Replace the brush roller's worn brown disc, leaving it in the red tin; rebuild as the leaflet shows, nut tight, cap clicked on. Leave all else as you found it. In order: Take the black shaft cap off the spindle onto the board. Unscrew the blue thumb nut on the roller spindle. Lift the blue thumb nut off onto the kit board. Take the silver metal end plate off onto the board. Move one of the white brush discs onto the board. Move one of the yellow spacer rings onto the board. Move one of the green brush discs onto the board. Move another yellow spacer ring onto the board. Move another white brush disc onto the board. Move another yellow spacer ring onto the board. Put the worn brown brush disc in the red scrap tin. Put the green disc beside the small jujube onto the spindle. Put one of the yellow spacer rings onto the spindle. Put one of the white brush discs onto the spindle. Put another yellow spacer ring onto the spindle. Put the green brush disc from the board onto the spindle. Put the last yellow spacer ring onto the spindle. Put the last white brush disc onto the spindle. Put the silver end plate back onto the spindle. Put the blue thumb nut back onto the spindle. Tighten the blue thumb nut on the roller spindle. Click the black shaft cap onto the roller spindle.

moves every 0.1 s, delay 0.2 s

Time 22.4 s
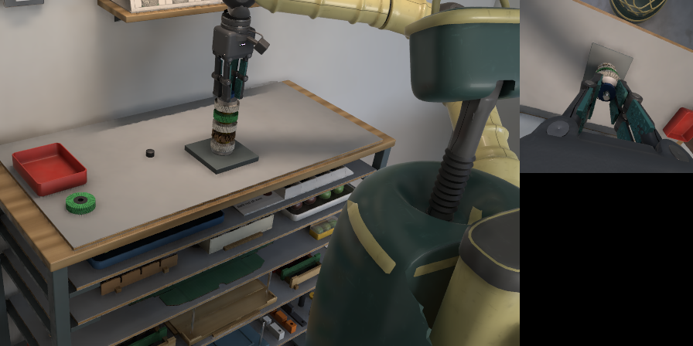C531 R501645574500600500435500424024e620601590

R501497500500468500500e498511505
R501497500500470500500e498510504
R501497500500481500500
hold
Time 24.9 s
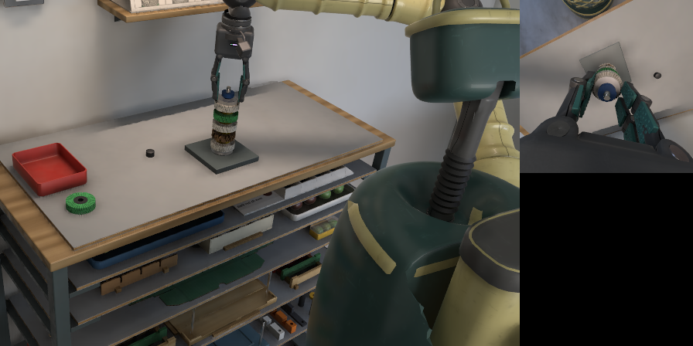C531 R501645574500600500400500507046e621591584

R500499500500548500500e501479485
R500499500501548500500e501479483
R500500499501548500500e500479482
R500499499500548500500e499478481
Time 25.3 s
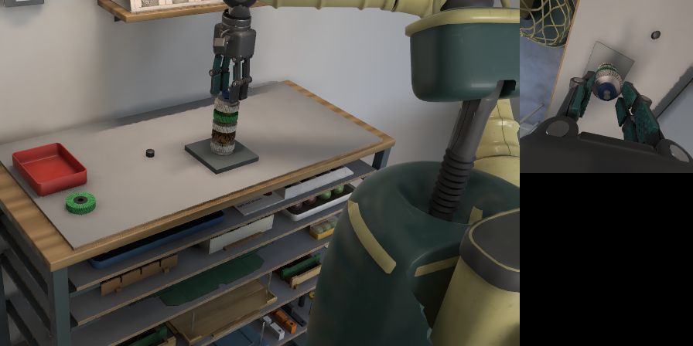C531 R501645574500600500430500571046e621582578

R500499499500548500500e498477480
R500500500500548500500e497478479
R500500500500548500500e496479478
R500499500500548500500e496479477
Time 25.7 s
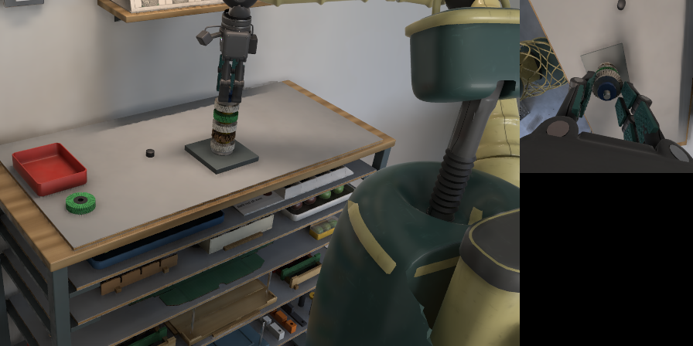C531 R501645574500600500504500600046e620570568

R500499499500548500500e495478475
R499499499501548500500e493478473
R499499499501548500500e492479471
R500500500500548500500e491479470
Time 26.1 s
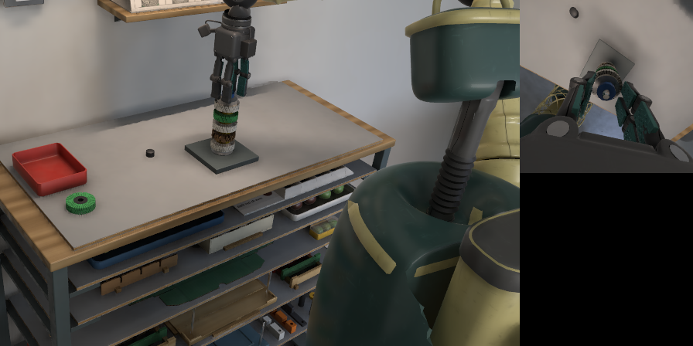C531 R501645574500600500569500572046e617561557

R500500500500548500500e489480469
R499499500500548500500e488481468
R499499499500548500500e487483466
R500499499501548500500e486484465
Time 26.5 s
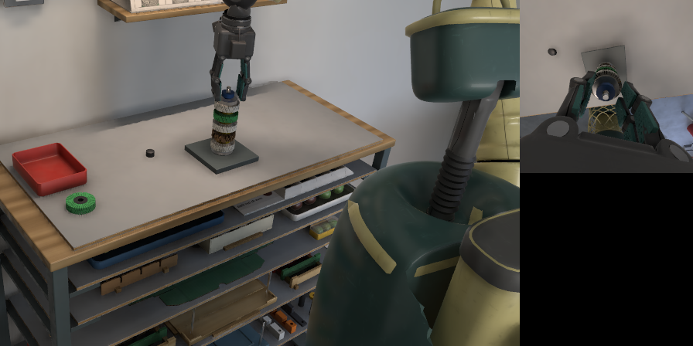C531 R501645574500600500600500507046e612552544

R500500500501548500500
R500500500500548500500
R500500500500547500500e481488463
R501499500500548500500e481490463
